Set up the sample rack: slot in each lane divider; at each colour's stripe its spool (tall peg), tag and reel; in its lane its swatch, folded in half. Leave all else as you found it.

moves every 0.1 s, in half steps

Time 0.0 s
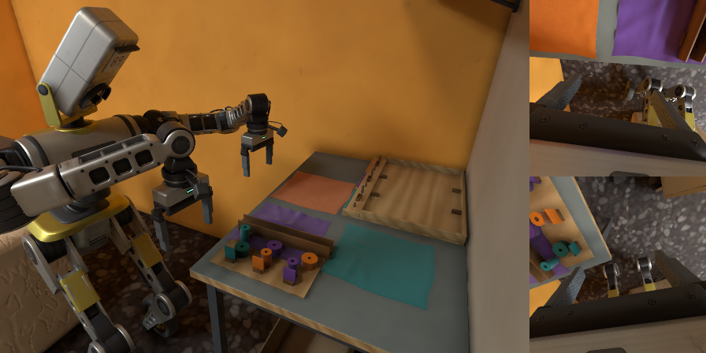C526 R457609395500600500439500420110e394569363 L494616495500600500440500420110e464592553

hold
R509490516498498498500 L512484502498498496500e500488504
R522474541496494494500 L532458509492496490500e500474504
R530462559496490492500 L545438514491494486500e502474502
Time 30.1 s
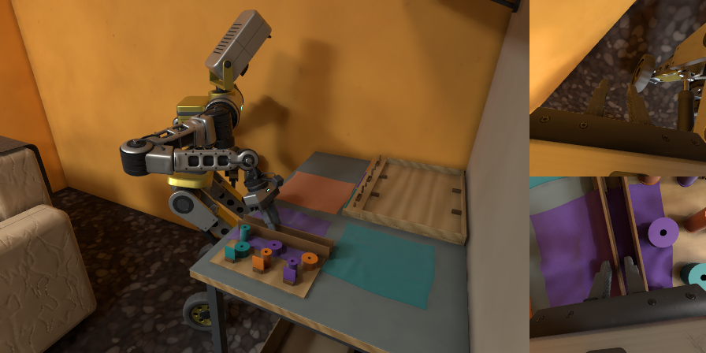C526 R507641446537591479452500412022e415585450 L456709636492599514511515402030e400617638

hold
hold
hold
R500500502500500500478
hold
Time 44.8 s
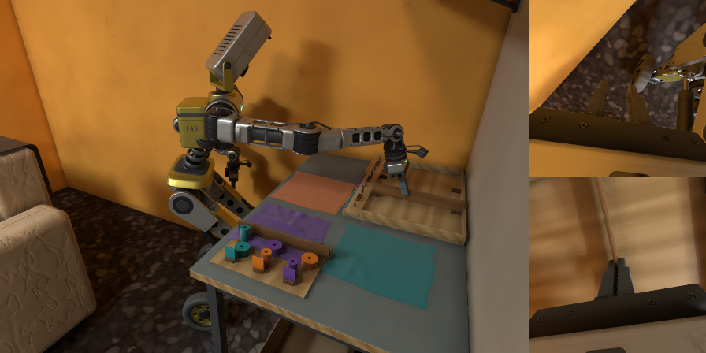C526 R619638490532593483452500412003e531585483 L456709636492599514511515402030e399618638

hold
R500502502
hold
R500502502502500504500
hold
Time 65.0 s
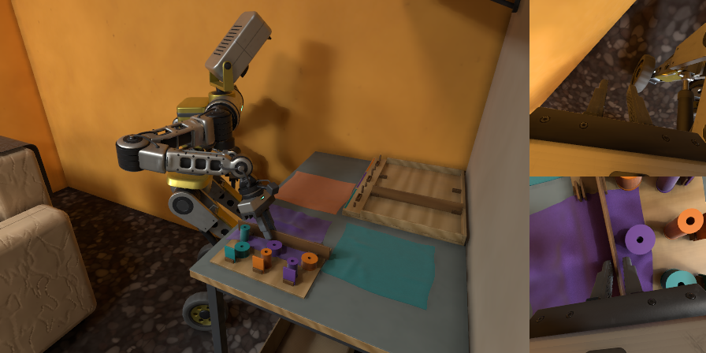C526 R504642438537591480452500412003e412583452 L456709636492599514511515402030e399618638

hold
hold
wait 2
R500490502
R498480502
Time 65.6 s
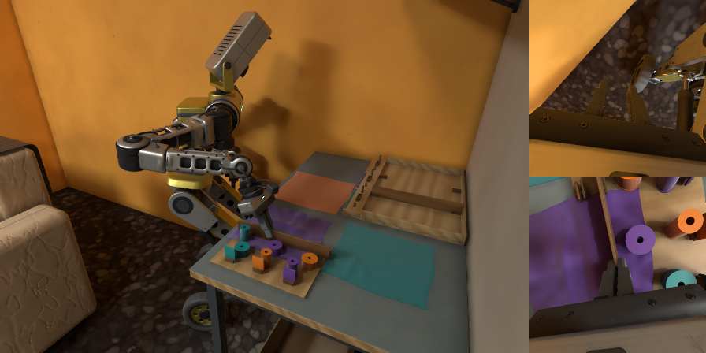C526 R504641438537591480452500412003e412583452 L456709636492599514511515402030e399618638

R498474502
R500470502e498502502
R508460504e502504496
R516452509e515500487
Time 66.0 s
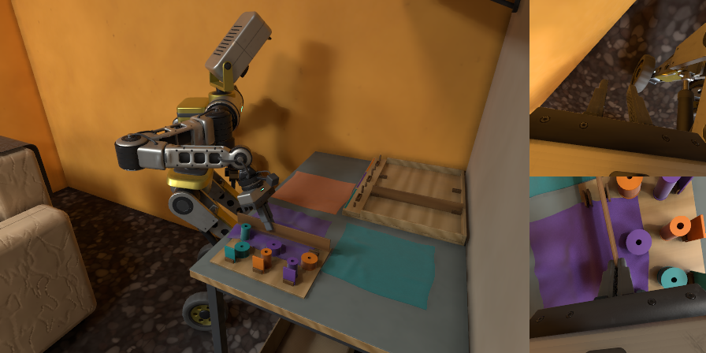C526 R504634439537591480452500412003e412583452 L456709636492599514511515402030e399618638

R522450511e523494481
R527454515e531496473
R549466532500504500500e556494458
R566486551500510500500e586494443
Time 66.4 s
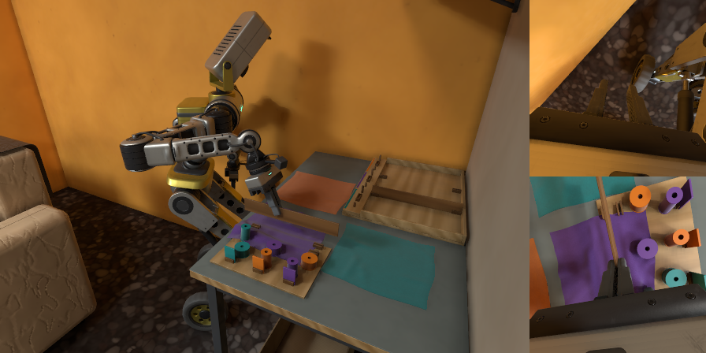C526 R511625443536591479451500413003e420582446 L456709636492599514511515402030e399618638

R578494559500512500500e609492440
R578498561500512500500e622494449
R580498559500510498500
R580496559500510498500
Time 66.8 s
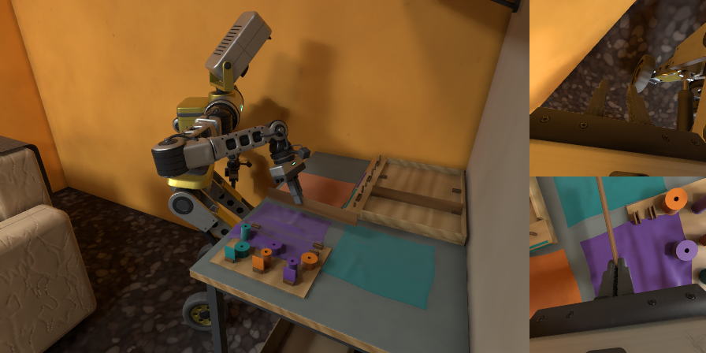C526 R528624456535591476444500417003e445580435 L456709636492599514511515402030e399618638

R580494559500512500500
R580492559500512500500
R584490555500512498500
R586490554500510498500
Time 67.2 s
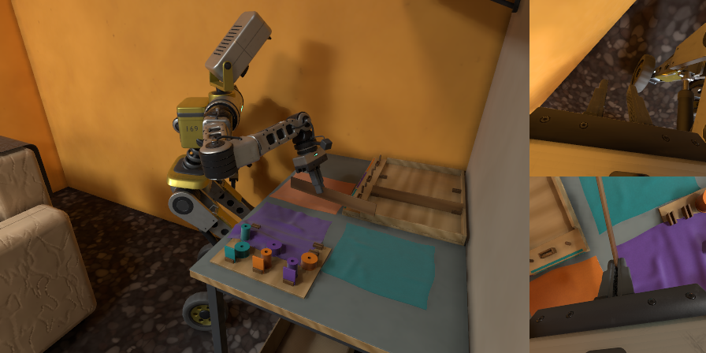C526 R545622468532591473436500423003e475581435 L456709636492599514511515402030e399618638

R584492553500510500500e615496533 Le502500500
R580494555500512500500
R582494555500512498500
R584496557500510498500
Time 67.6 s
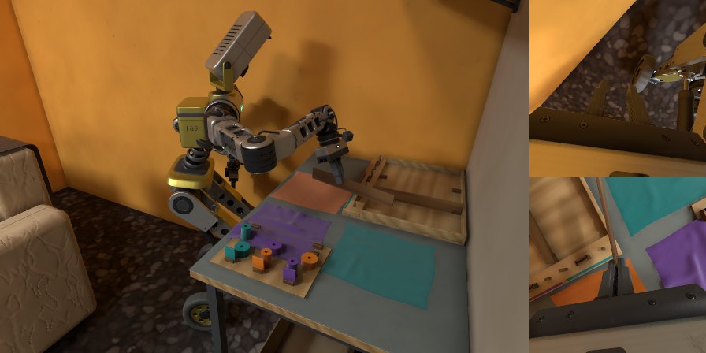C526 R563621480530591470430500429003e499581444 L456709636492599514511515402030e399618638

R586492562500510498500
R578490559500510498500
R549494538
R516498513500502500500
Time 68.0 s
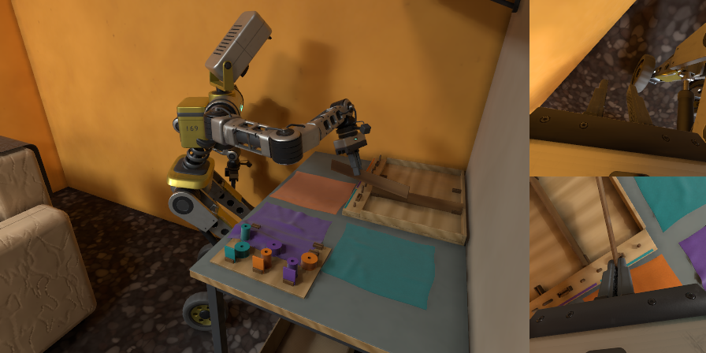C526 R578620492528591468425500434003e515581456 L456709636491599514511515402030e399618638

hold
hold
B500500501
B500500509
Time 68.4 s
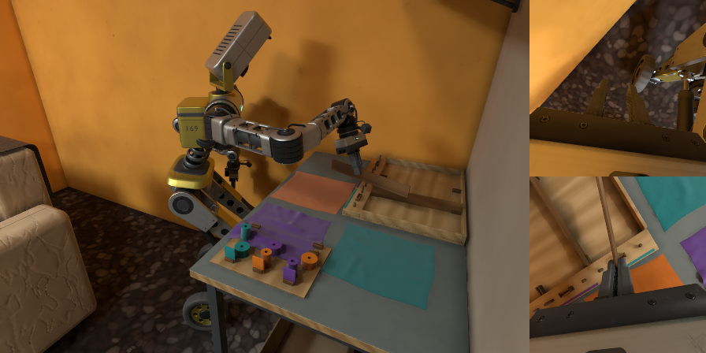C526 R578619492528591468425500434003e515581456 L456709636492599514512515402030e399618638

B500500524
B500500542
R502500502 B500500555
L498500500 B500500564
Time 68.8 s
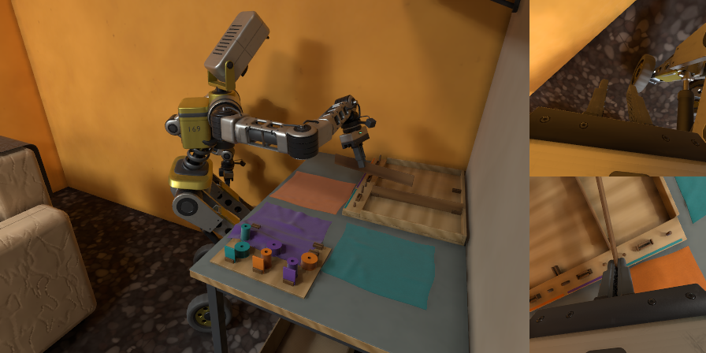C526 R587620510532591472435500424003e527581464 L446709637490599513524515404030e391618632

R500500502e500494500 B500500567
Re500494500 B500500565
B500500557
B500500545
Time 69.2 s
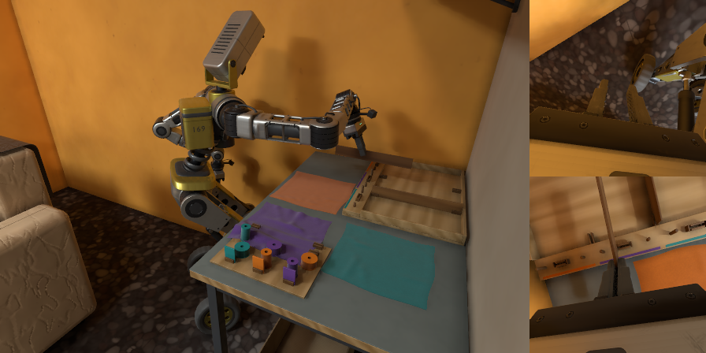C526 R594620536536591478450500414003e544580481 L433709635488599511542515410030e379617620

B500500530
R500500498
R500500496 L502500500
hold
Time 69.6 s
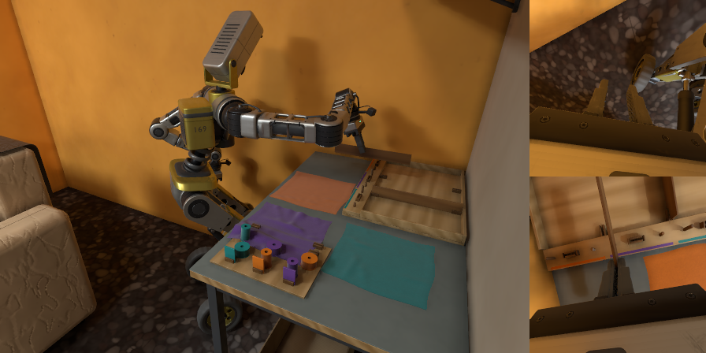C526 R595620541537591480453500412003e548580486 L430709634487599510545515412030e377617616

hold
hold
R537510475
R576520451
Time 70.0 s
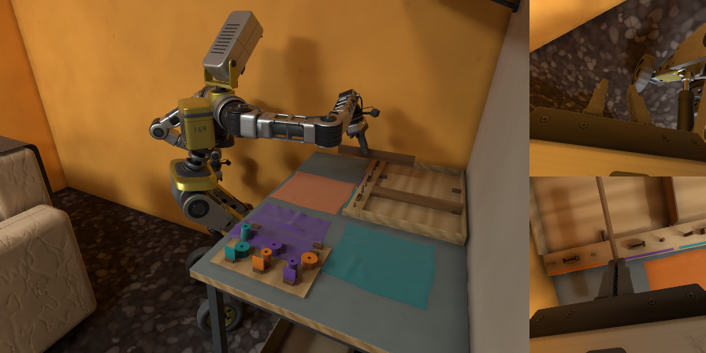C526 R600621538537591480453499412003e548580485 L430709634487599510545515412030e377618617

R595526440500502500500
R590524448
R557514468
R520504489
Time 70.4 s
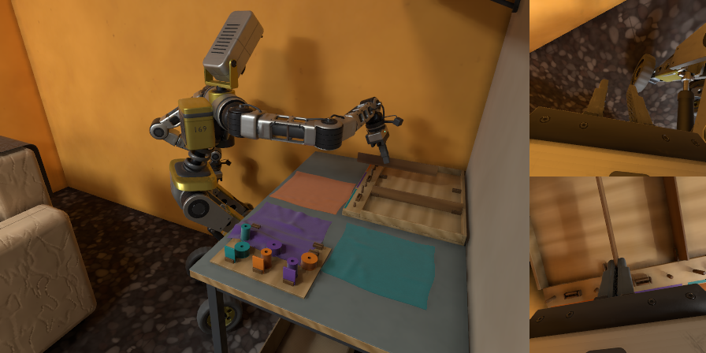C526 R615625529536591479452499412003e548582486 L430709634487599510545515412030e377618617

hold
hold
R536508499502500500500
R572516499
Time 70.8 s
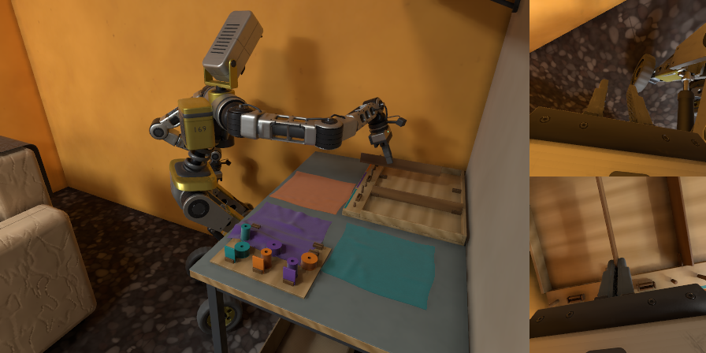C526 R620626528536591480452500412003e549583487 L430709634487599510545515412030e377618617

R588518498
R586516495502500500500
R562518497
R534524497
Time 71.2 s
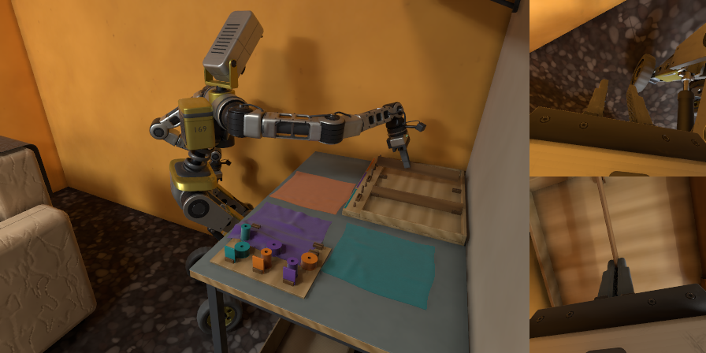C526 R635630528536592481452501412003e553584502 L430709634487599510545515412030e377618617

R520524497
R516524495
R510516496
hold
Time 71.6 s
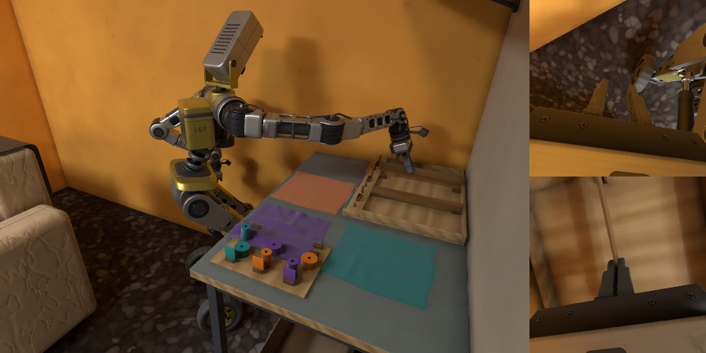C526 R638634527536591481452501412003e554585506 L430709634487599510545515412030e377618617

hold
R502506500498500500500
R502512498
R500510498
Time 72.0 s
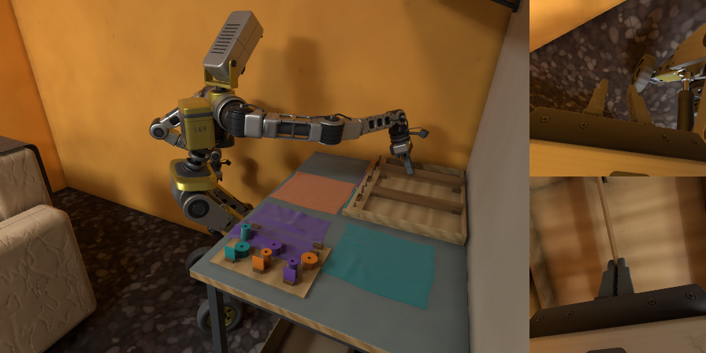C526 R638636527536591480452500412003e554586506 L430709634487599510545515412030e377618617

hold
hold
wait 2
R502500498
R504502498
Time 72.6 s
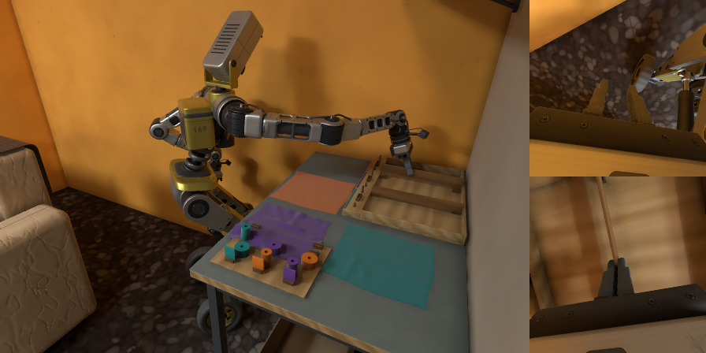C526 R639636526536591480452500412003e554586506 L430709634487599510545515412030e377618617

hold
R502500500
R502500498
R504500498
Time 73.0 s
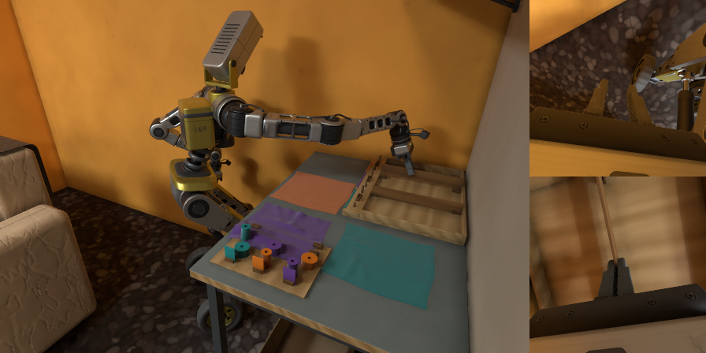C526 R639636526536591480452500412003e554586507 L430709634487599510545515412030e377618617

hold
R504500500
R504500498500498500500
R500500500500500500500
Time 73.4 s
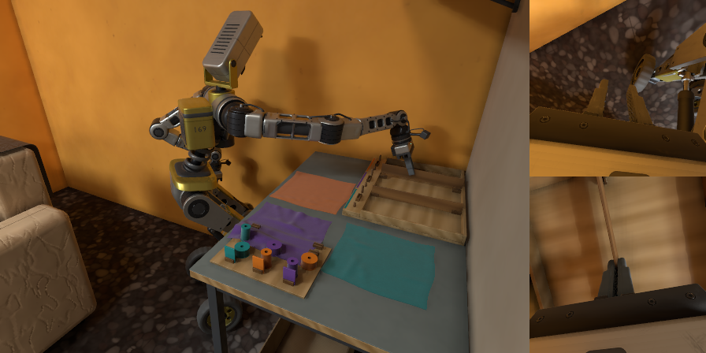C526 R639636526536591480452500412003e554586508 L430709634487599510545515412030e377618617

hold
hold
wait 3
R500500500500498500500
R498500500
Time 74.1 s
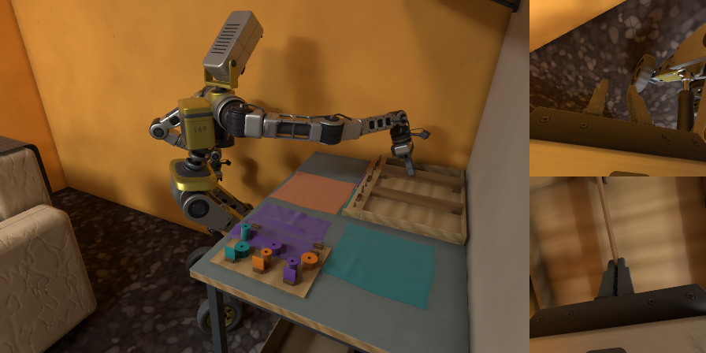C526 R639636526536591481452500412003e554586508 L430709634487599510545515412030e377618617

hold
R498502500
hold
R500504500
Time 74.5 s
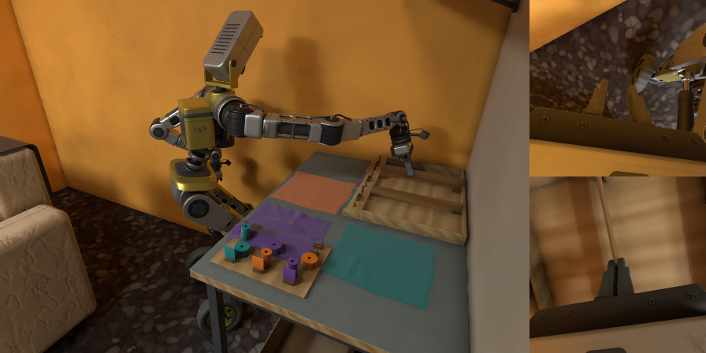C526 R639637526536591481453500412003e554587507 L430709634487599510545515412030e377618617

R500506502
R500508502
R500506500
R500508500
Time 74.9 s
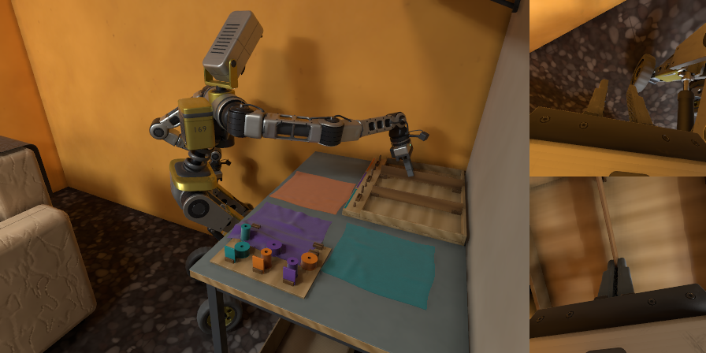C526 R639638527537591480452500412003e554587507 L430709634487599510545515412030e377618617

R500508498
R498510500
R500500500500500500500
R498500500500500502500
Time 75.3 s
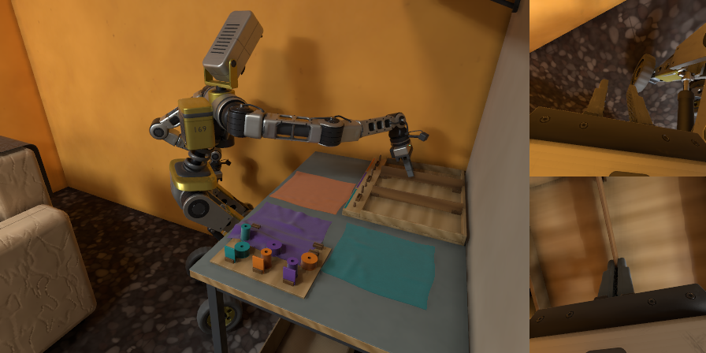C526 R639638527537591480453500412003e554587507 L430709634487599510545515412030e377618617

hold
hold
R500502500
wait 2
R498502498502500502500
hold
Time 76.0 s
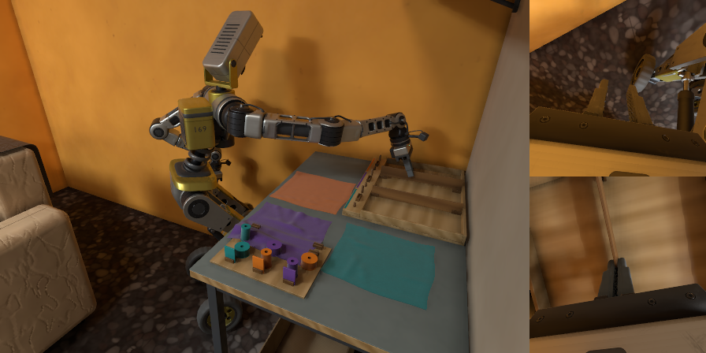C526 R639638526537591480453500412003e554587507 L430709634487599510545515412030e377618617

hold
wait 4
R500500500
hold
hold
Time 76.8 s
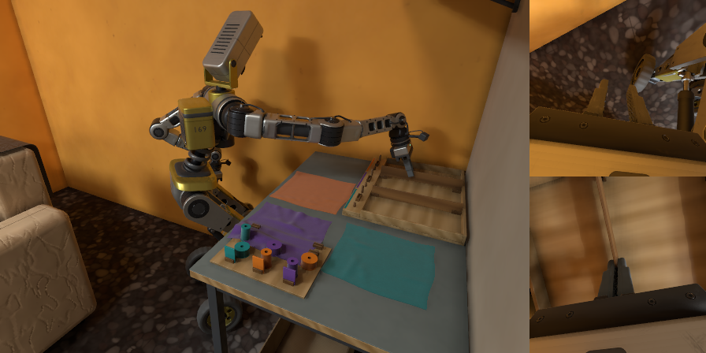C526 R639638526537591481453500412003e554587507 L430709634487599510545515412030e377618617

hold
R498502500
R498500498
hold
R498500500
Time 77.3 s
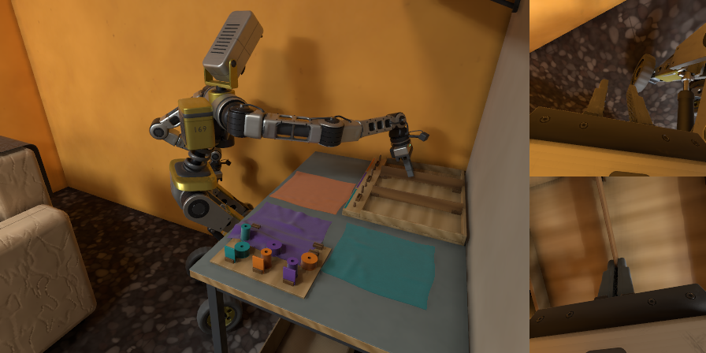C526 R639638526537591481453500412003e553587506 L430709634487599510545515412030e377618617

hold
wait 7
R498502498500502502500
hold
hold
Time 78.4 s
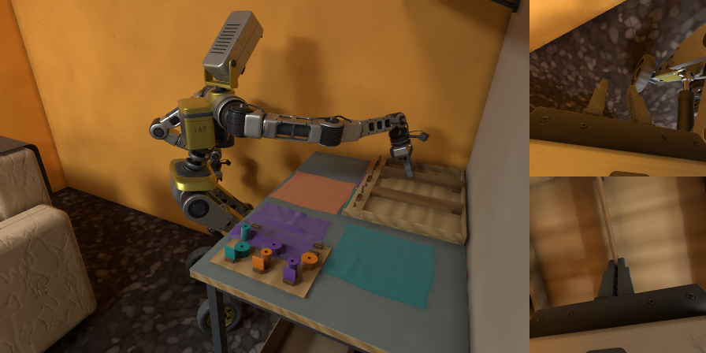C526 R639638526536591480452500412003e554587506 L430709634487599510545515412030e377618617

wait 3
R500502500
R500504502
R500508502
R500510502
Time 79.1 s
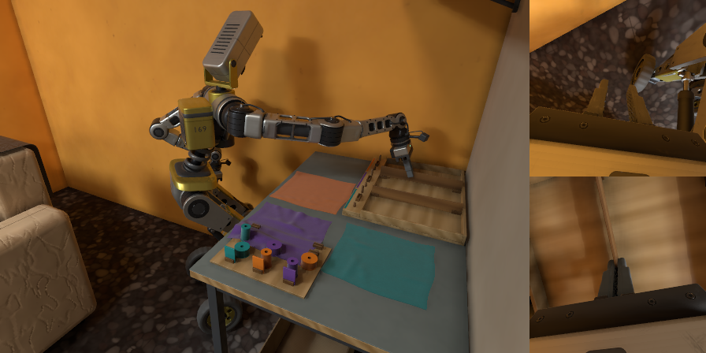C526 R639639526535591480452500412003e554588507 L430709634487599510545515412030e377618617

R500500500
hold
hold
hold
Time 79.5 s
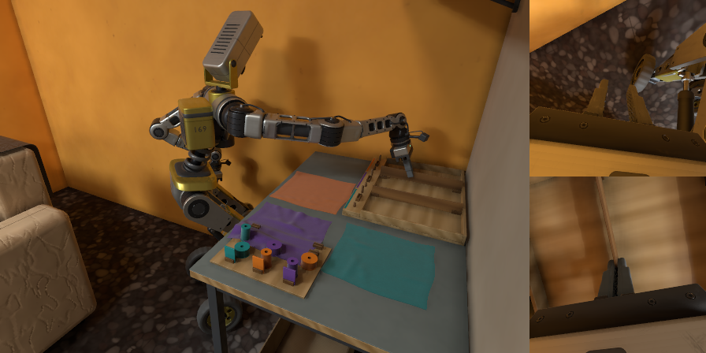C526 R639639526535591480452500412003e554588507 L430709634487599510545515412030e377618617

hold
hold
R500500502
R502500502
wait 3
R500500498
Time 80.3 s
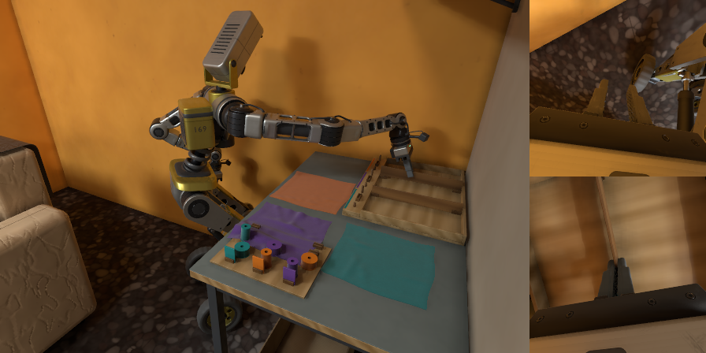C526 R639639526535591480452500412003e554588508 L430709634487599510545515412030e377618617

hold
hold
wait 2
R500502500500498500500
hold
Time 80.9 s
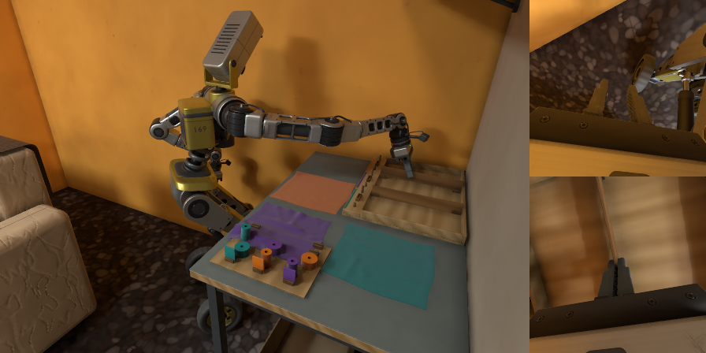C526 R639639526536591481452500412003e554588507 L430709634487599510545515412030e377618617

R500504498
R500506498
R498508498
R498508500
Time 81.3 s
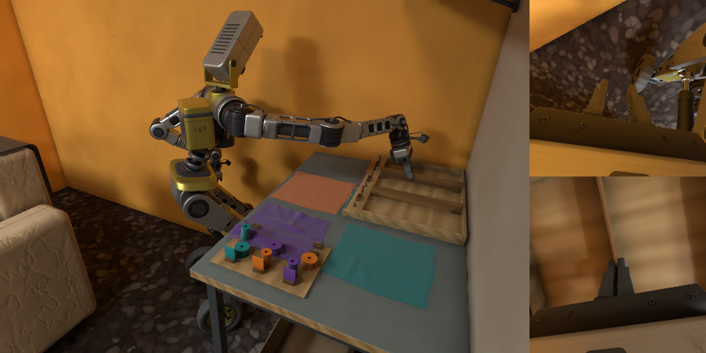C526 R639640526536591481452500412003e553588507 L430709634487599510545515412030e377618617

R500506498
R500506498
R500506498
R500506500
